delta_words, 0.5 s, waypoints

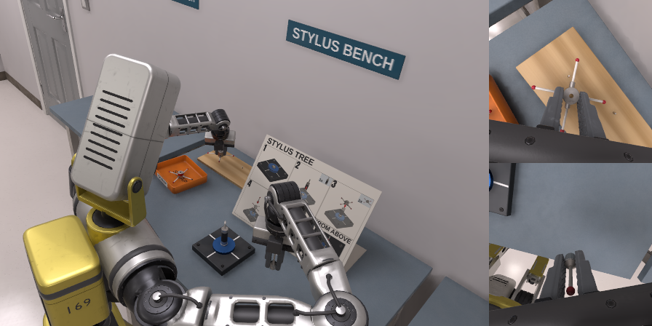R 122 740 667, 0 100 0, 96 0 -27, 15. L -35 853 1334, 3 90 43, 100 0 -7, 21. Base. Camera 927, 4 56 83, 100 -7 0

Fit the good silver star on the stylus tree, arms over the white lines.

R right 0 close 15 L right 13 up 46 near 180 cw 18 close 21 B500500500
